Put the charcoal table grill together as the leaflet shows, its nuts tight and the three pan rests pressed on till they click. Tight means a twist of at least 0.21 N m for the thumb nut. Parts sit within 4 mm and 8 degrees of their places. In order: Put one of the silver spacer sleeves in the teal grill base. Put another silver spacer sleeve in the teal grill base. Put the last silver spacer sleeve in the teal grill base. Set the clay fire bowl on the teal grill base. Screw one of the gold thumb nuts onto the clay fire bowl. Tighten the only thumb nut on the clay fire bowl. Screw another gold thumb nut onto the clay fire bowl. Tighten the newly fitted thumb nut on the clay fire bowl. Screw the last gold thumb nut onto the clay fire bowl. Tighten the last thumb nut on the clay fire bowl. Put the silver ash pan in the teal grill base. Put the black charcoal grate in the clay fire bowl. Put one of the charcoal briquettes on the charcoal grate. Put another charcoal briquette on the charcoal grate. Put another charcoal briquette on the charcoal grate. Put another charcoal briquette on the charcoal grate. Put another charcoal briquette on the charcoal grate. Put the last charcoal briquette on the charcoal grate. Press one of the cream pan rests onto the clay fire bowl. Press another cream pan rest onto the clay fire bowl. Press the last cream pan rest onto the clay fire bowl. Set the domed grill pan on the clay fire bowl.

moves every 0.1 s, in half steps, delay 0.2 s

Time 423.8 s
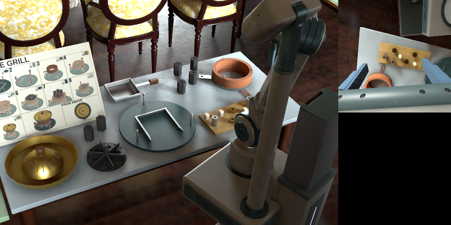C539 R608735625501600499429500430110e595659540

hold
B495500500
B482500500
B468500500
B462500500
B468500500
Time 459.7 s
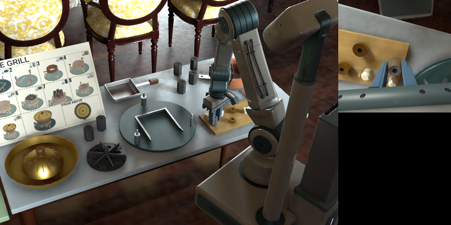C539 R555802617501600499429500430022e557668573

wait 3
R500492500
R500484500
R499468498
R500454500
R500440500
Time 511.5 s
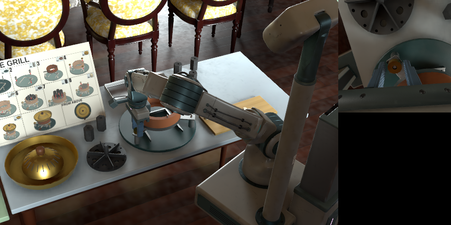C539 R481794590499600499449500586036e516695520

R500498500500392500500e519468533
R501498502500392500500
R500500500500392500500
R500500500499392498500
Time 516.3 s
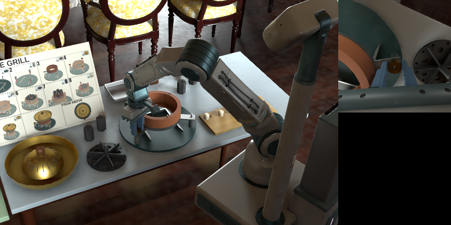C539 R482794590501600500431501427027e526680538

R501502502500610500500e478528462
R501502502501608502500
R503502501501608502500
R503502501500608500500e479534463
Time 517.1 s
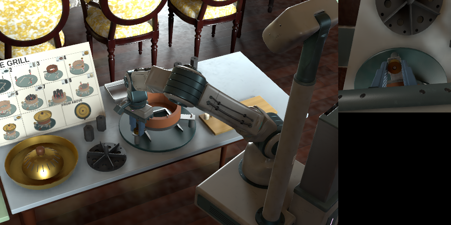C539 R481794590499600499427500568027e518692522

R503502501500608500500
R503502501500596500500e484536475
R503502501500578500500
R503502501500546500500
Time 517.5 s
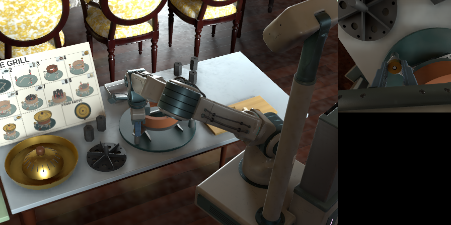C539 R481794590499600500495500600027e514699517

R503502501500518500500
hold
hold
R503502501500500500514
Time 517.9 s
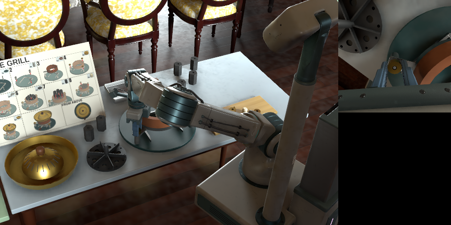C539 R481794590498600500524500597027e513703514

R503502501500500500509
hold
hold
R500500500500494500500
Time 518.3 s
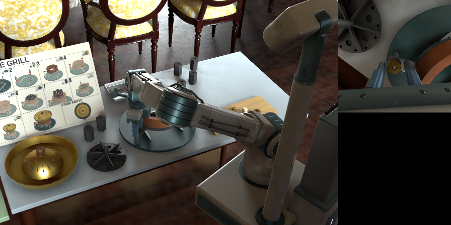C539 R481794590498600500524500597036e513703514

R500500500500468500500
R500500500500438500500
R500500500500414500500e511474517
R500498500502400499500
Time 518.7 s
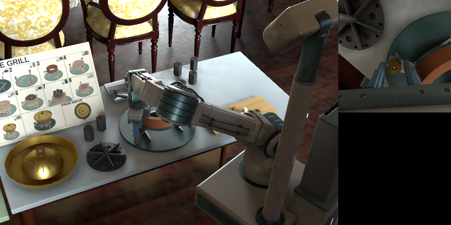C539 R481794590498600500509500600036e513702515

R500500500502394499500
R500500500500392500500
R500500500499392498500e518468532
R500498500499392498500
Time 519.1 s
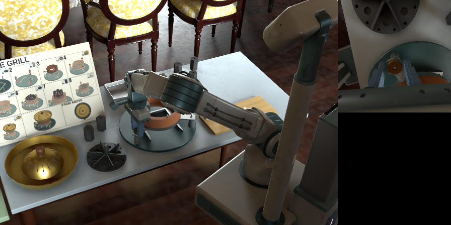C539 R481794590499600500441499581036e516696519

R500498500500392500500e518470532
R501498502500392500500
R500500500500392500500
R499500498500392500500e520474535
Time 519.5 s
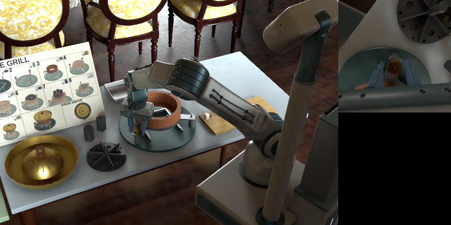C539 R482794590500600499401500516036e520689526

R500500500500392500500
R500500500502392499500
R500500500500392500500
R500498500500392500500e517482534
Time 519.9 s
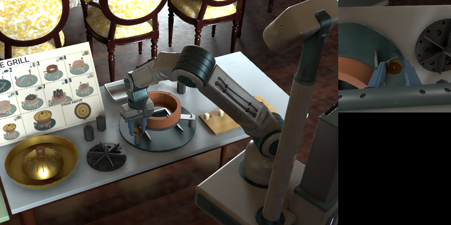C539 R482794590501600500419500442036e524683533

R501498502500392500500
R500500500502392499500
R500500500500392500500
R500500500500392500500e515490531
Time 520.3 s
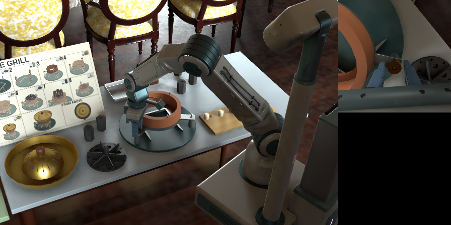C539 R482794590501600500483501401036e528679541

R501498502500392500500
R502500499502392499500
R501500502500392500500
R500500500500392500500e514494529
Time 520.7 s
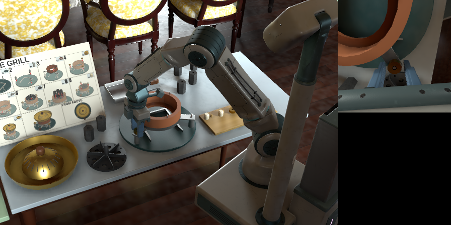C539 R482794590500600501558501418036e531676548

R500500500500394500500
R501498497502396499500
R501498502500406500500
R501500502500422500500
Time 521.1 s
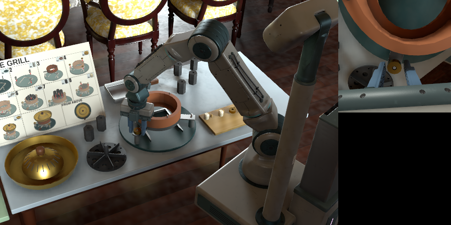C539 R482794590500600501598501482036e535675555

R501502502500452500500
R502500499
hold
hold
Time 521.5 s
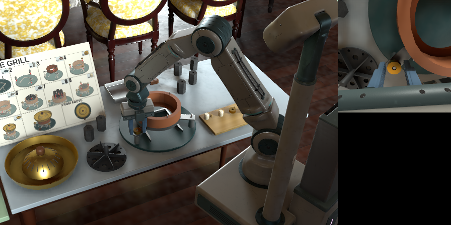C539 R482794590499600501596501529036e537674560

R500500500500500500493
hold
R500500500500500500493
hold
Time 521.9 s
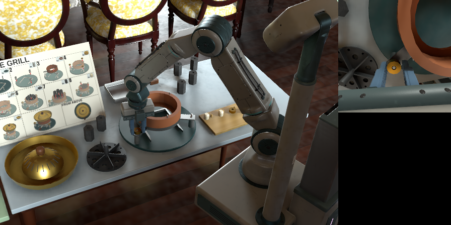C539 R482794590499600501596501529029e537674560

R503500501500506500500
R503500501500532500500
R503500501500562500493e488502477
R503500501500586500504
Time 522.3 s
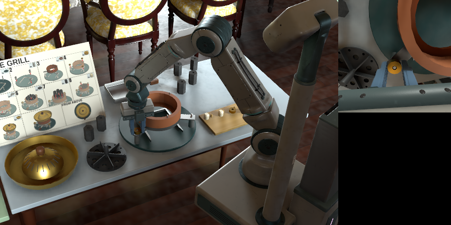C539 R481794590499600501597501526027e537674560

R503500501500602500500
R503500501500608500500
R501502502500610500500e483510466
R501502502498610501500
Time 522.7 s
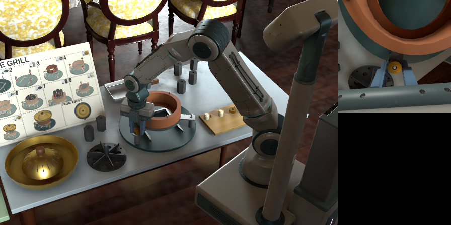C539 R482794590500600502593501463027e535674555

R501502502500610500500
R501502502500610500500e481512462
R503502501500608500500
R503502501500608500500
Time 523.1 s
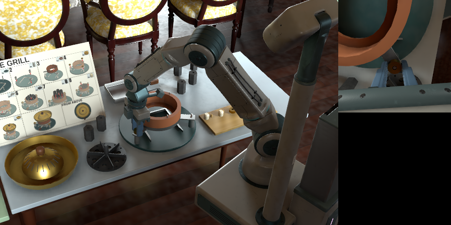C539 R482794590500600501540501408027e532676548

R503502501500610500500
R503502501500610500500e480518461
R503502501500610500500
R503502501500610500500
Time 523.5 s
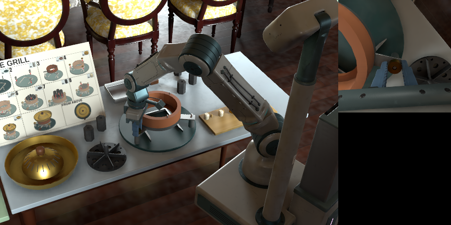C539 R482794590501600500464501407027e528679541

R503502501500610500500e477526460
R503502501500610500500
R503502501500608500500
R503502501500608500500e478530462
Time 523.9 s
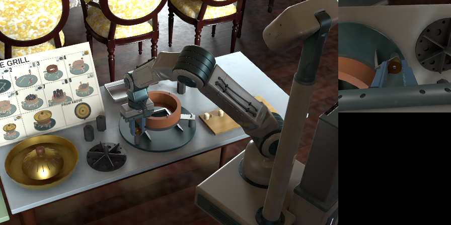C539 R482794590500600500409500459027e524683533

R503502501500610500500
R503500501500610500500
R503500501500610500500e479536463
R503502501500610500500
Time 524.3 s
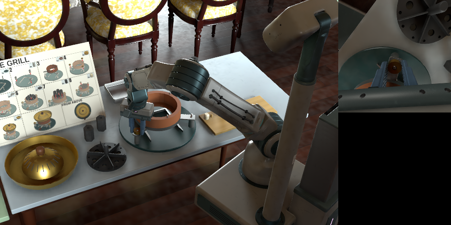C539 R481794590500600500406500535027e520689526

R502502499500610500500
R503502501500608500500e481540470
R503502501500606500500
R503502501500596500500
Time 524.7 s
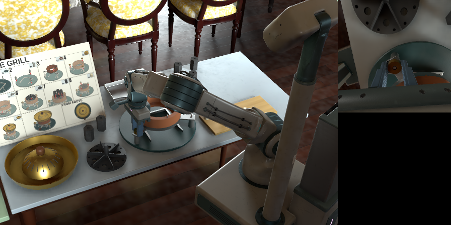C539 R481794590499600500458500591027e516696519

R502502499500580500500e487530480
R502502499500548500500
hold
R502502499500504500500
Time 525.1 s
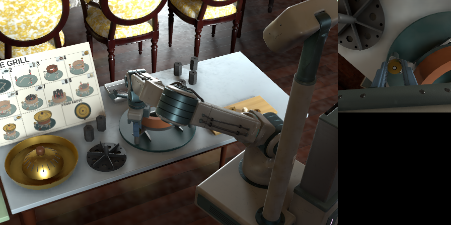C539 R481794590498600500520500598027e513702515

hold
hold
R502502499502500499514
R502502499502500499509
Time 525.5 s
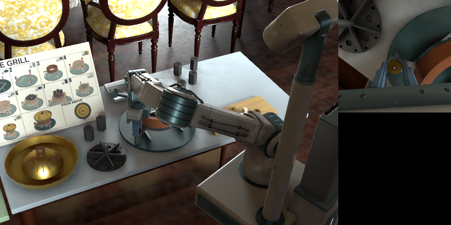C539 R481794590498600500524500597027e512703514

hold
hold
R501500502500494500500
R501498502500470500500
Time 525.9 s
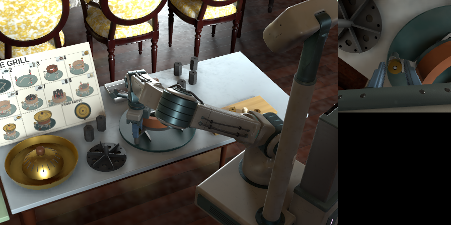C539 R481795590499600501524499597036e513704513

R499496503499440498500
R500498500499414498500e511472521
R500500500500400500500
R502500499500394500500e516466525
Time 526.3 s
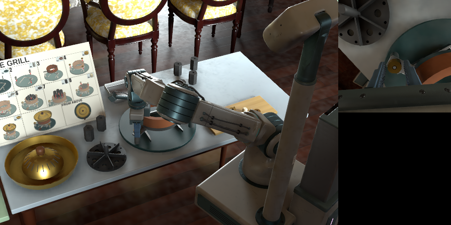C539 R481794590499600500494500600036e513701515

R500498500500392500500
R499500498500392500500
R498498501500392500500e518468532
R500498500500392500500
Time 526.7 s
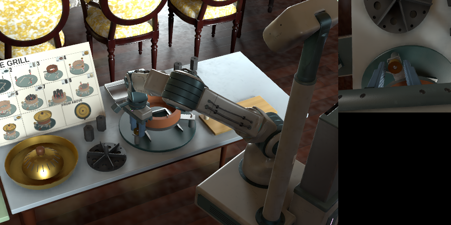C539 R481794590499600500427500568036e517694520

R500500500500392500500
R502500499500392500500e520472535
R501500502502392499500
R500500500502392499500
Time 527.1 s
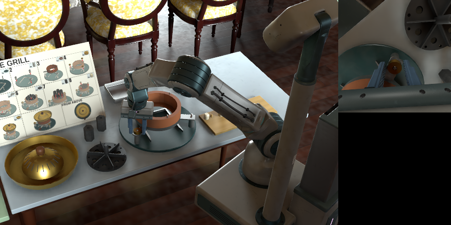C539 R482794590500600499400500497036e521687528

R500498500499392498500
R500498500499392498500e517480534
R500500500500392500500
R500500500500392500500
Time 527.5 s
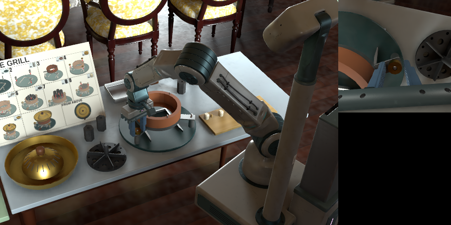C539 R482794590501600500431500427036e525682535

R501500502500392500500
R501498502500392500500e516486530
R500500500502392499500
R500500500502392499500
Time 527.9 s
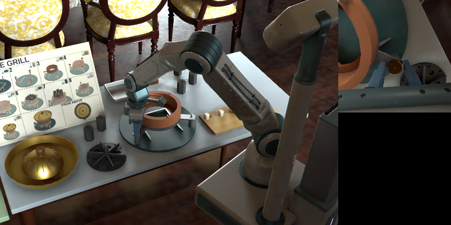C539 R482794590501600501503501400036e529678543

R500500500500392500500
R500498500500392500500
R500498500500392500500e514494529
R500500500500392500500
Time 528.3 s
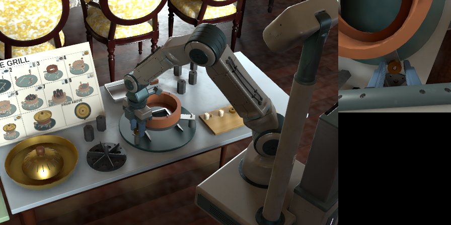C539 R482794590500600501572501431036e532676550

R500500500500394500500
R501500502500406500500
R502500499500422500500
R500500500500454500500
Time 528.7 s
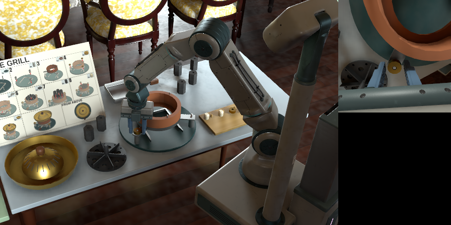C539 R482794590499600502600501501036e535674556

hold
R500500500500498500500
hold
R502500499500500500492
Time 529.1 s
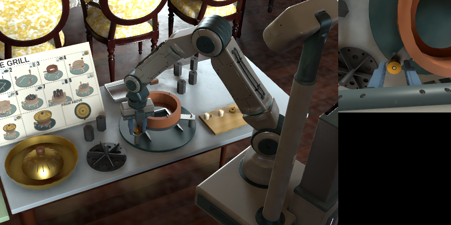C539 R482794590499600501596501529036e537674560

hold
R500500500500502500492
R500500500500502500492
hold
hold
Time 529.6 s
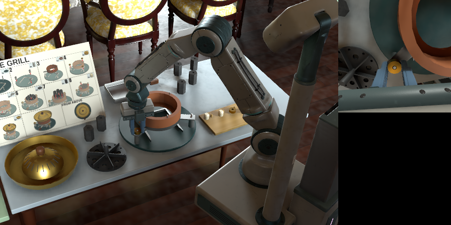C539 R481794590499600501596501529026e537674560

R501500502500504500492
R501500502500530500500e493502485
R501500502500562500500
R501500502500588500500
R500500500500602500500
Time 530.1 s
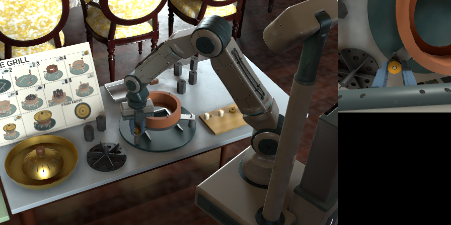C539 R481794590499600501598501520026e536674559

R500500500500608500500e483506466
R500500500500610500500
R501500502500610500500
R501500502500608500500e483510466
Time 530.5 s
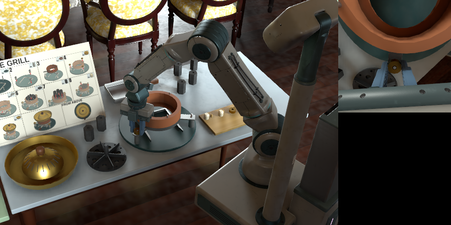C539 R482794590500600502588501453026e534675553

R503500501500596500500
R503502501500580500500
R503502501500548500500
hold
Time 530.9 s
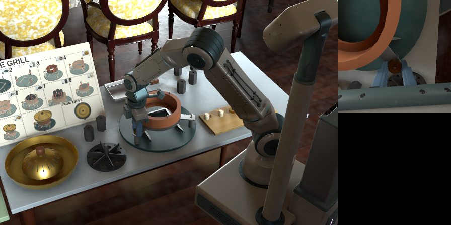C539 R482794590501600501532501405026e530677546

hold
hold
R501500502500524500500
R501500502500550500500e492508479
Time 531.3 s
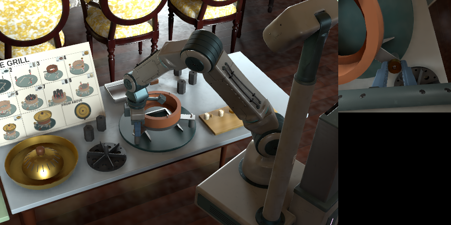C539 R482794590501600501511501401026e529678544

R501500502501562502500
R503500501501564502500
R503500501500564500500
R502500499500560500500
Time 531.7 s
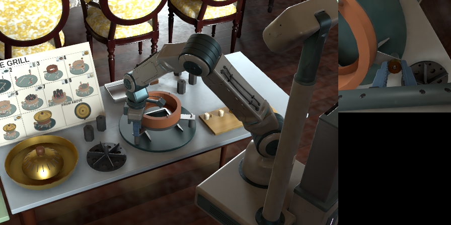C539 R482794590501600500482501402026e528679541

R502500499500538500500
hold
hold
hold
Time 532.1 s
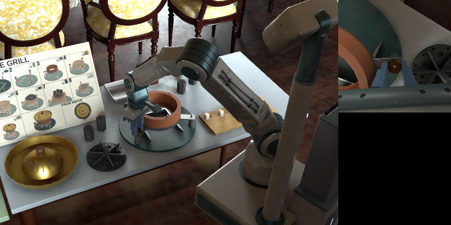C539 R482794590501600500445501416026e527680538

R502500499500524500500e491508486
R502500499500550500500
R502500499500564500500
R502500499500564500500
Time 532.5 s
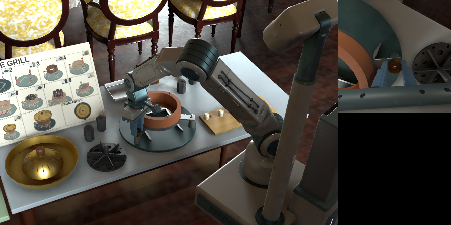C539 R482794590501600500440501420026e526681537

R502502499500564500500
R500502500500560500500e488516477
R500502500500538500500
hold
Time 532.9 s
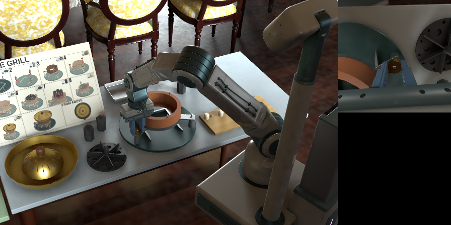C539 R482794590501600500410501456026e524684533

R500500500500502500500
hold
hold
R500500500500526500500
R500500500498552501500
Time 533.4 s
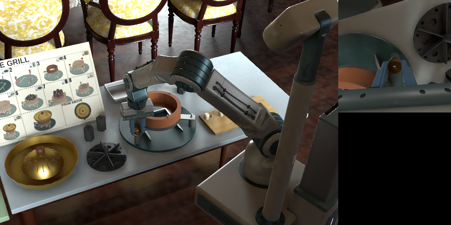C539 R482794590501600500404501472026e522685531

R500502500498564501500e488518477
R500502500501564502500
R500502500501564502500
R500502500500560500500
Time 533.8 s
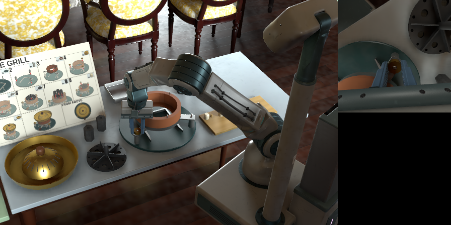C539 R482794590500600499400500501026e521687528

R500502500500538500500
hold
hold
hold
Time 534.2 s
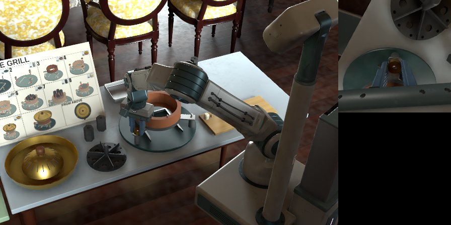C539 R481794590500600499408500539026e519690524

R500502500500526500500
R502500499500552500500e490518480
R502500499500562500500
R502500499500562500500
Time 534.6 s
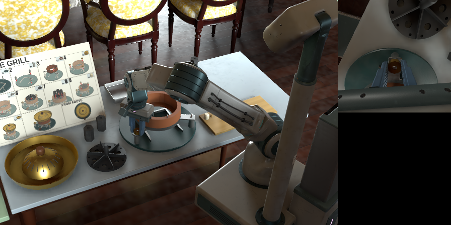C539 R481794590500600499411500546026e519691524

R502500499500564500500
R502500499501560502500e488522481
R502500499501538502500
R500500500500516500500
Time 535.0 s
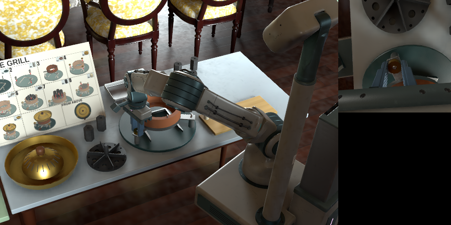C539 R481794590500600500441500580026e516695520

R500500500500502500500
hold
R502500499500504500500
R500500500500526500500
